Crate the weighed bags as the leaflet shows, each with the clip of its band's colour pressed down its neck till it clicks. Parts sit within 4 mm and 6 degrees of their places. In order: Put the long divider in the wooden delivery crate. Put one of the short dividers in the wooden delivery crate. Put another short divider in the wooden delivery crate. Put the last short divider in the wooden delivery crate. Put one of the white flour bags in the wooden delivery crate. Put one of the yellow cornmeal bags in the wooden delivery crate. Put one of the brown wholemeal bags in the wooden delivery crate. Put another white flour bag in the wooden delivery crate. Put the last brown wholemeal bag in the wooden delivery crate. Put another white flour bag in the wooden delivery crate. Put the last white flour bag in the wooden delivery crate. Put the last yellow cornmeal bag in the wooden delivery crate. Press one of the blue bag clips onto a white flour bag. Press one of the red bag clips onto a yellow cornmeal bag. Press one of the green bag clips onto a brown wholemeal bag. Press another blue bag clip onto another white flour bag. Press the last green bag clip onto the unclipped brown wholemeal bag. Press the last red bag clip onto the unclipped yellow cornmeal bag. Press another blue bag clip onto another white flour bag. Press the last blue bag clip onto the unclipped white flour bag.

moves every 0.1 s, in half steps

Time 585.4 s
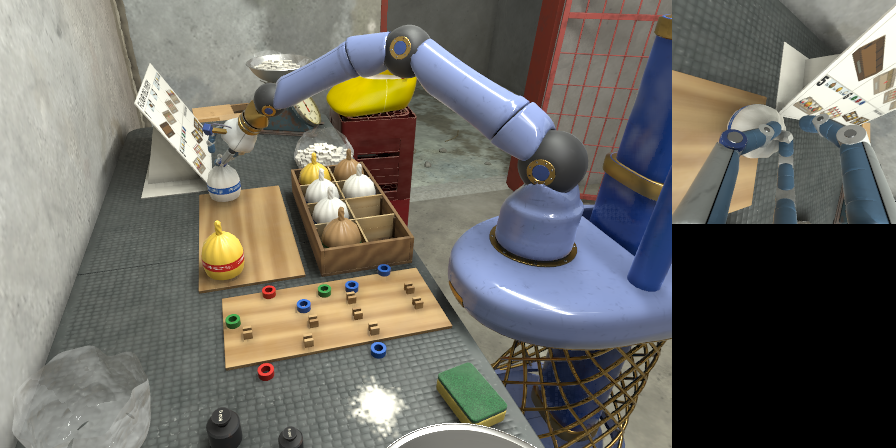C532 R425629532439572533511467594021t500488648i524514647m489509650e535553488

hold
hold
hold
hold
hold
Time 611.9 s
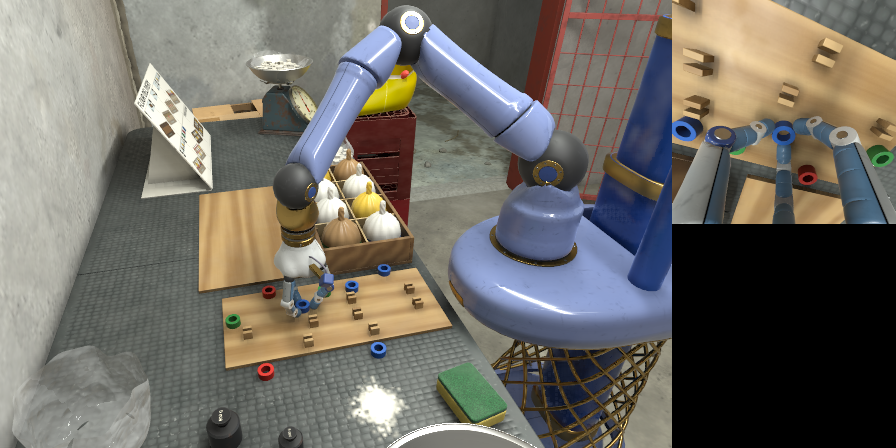C532 R486654423502600502400502495024t500480646i518510647m483510647e531542468

Rt500499500i499500500m501500500
R501502502t500504498i494497497m506496497
R501494502t500508496i488493494m512493494
R501482502t500512495i485491492m515491492e506496508
R505466503
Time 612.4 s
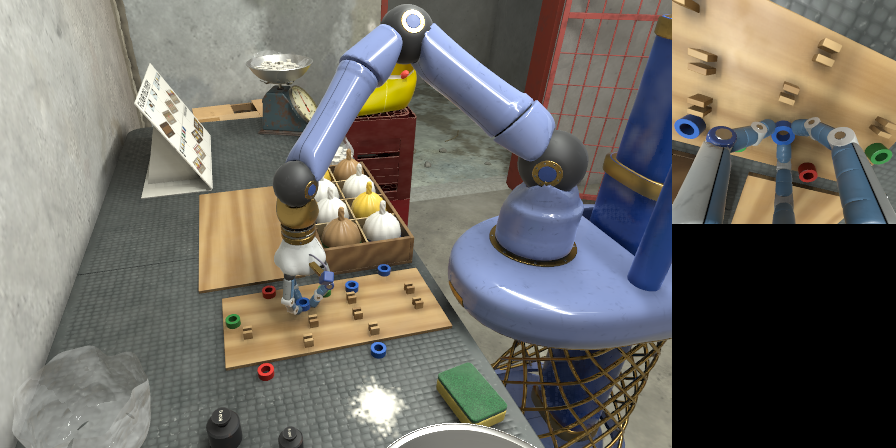C532 R487652423502600502400502495021t500481646i516509646m485509646e532541469

R510456512i487493493m513492493
R522446526
R535440541i487492493
R548438557e572450533
R554440564e582452535
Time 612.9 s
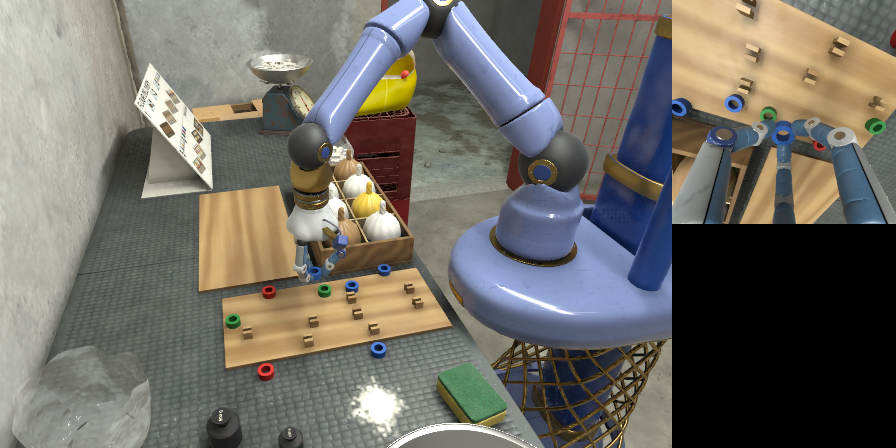C532 R494638432501600502400501495020t500481646i516509646m485509646e545531474

R559440570e591452531
R561444572e595454522
R561450572e595460517
R560456575e594468512
R563462575e595474507
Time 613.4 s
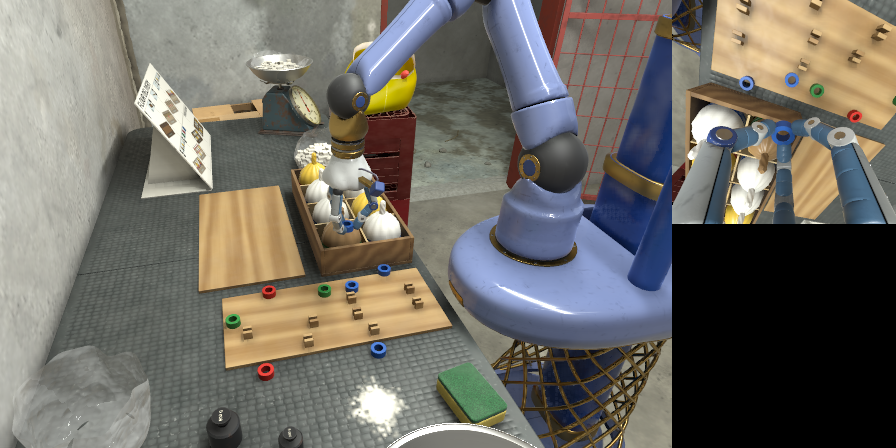C532 R510624450501600502400501495020t500481646i516509646m485509646e571519479

R565466574e590480505
R562472573e586486506
R558478569500500497500e576496509
R548490557
R537502544
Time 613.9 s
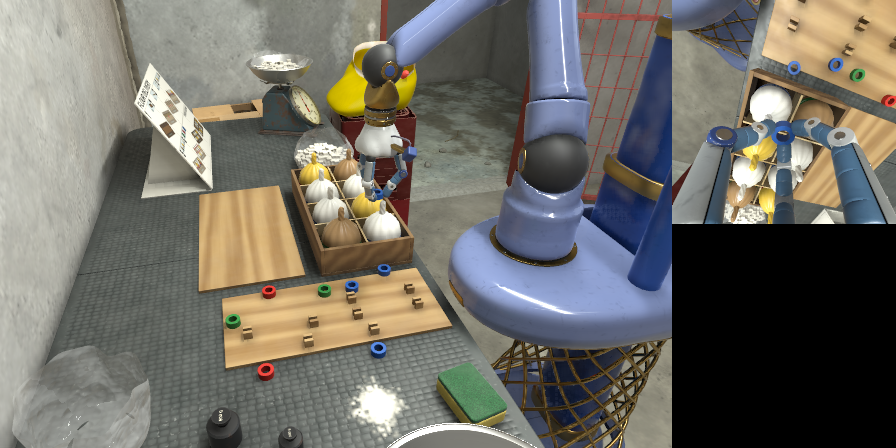C532 R525617468501600501400502495020t500481646i515509646m485509646e593516481

R522516529
R510524512
R501518502t500511495i488491493m512491493
hold
hold
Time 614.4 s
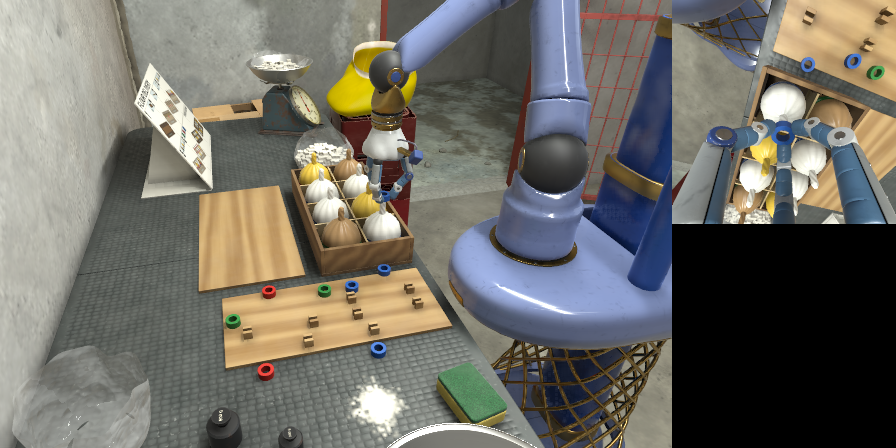C532 R528621472502600502400502495020t500481646i516509646m485509646e594516483

hold
hold
hold
hold
hold
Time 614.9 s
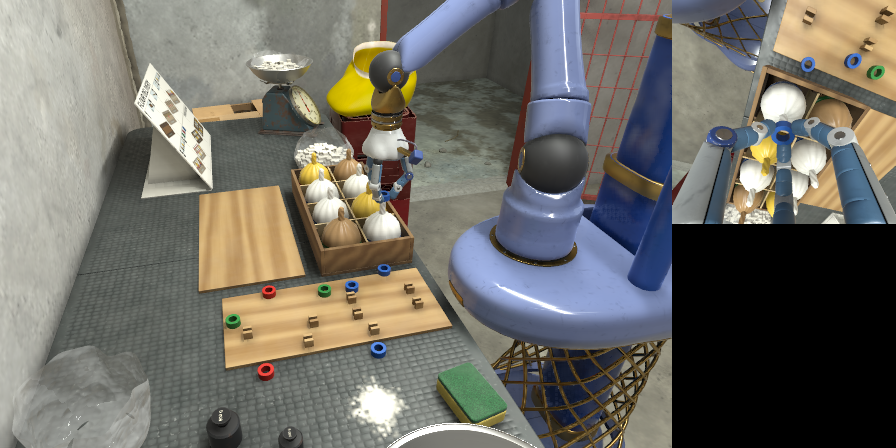C532 R528621472502600502400502495020t500481646i516509646m485509646e594516483

R500502503499500496500
R500506503496500493500
R498512501498500494500
R500514500
R500518500
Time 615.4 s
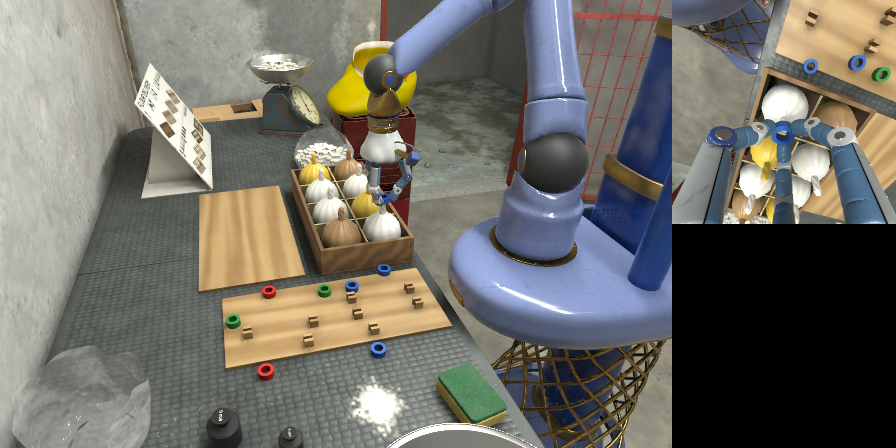C532 R528623472506600500400506495020t500481646i516509646m485509646e591518485

R500522500m511490493
R500526500
R501526502
R501522502
R500518500
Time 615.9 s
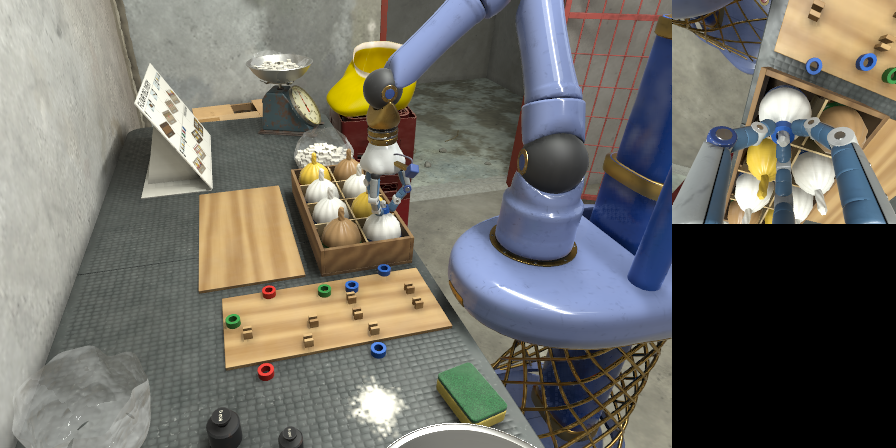C532 R528630472506600500400506495020t500481646i516509646m485508646e587519486

R500514500
Ri489492494
R500502500
R500496500
R502492499
